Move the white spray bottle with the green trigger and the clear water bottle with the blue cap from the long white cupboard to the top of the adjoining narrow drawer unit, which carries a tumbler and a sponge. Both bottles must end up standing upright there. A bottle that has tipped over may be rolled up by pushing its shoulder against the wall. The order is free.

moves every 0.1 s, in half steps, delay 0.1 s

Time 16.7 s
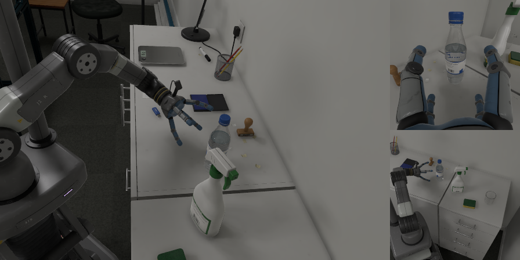C541 R517648425576526440442568456126t500428623i573500623m500573623r427500623e437594416

hold
R499498498
R500498496
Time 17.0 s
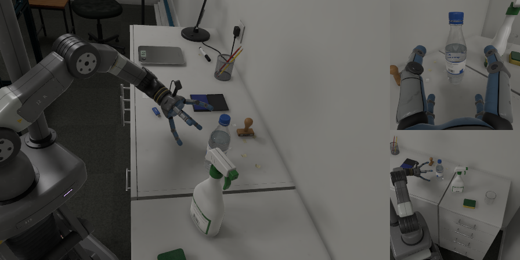C541 R517648424576526440442568456126t500428623i573500623m500573623r427500623e437593416

R509502487
R522506477
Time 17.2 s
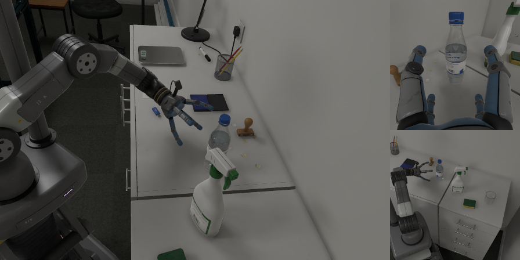C541 R517648424576526440442568456126t500428623i573500623m500573623r427500623e437593416

R537510465
R545512459
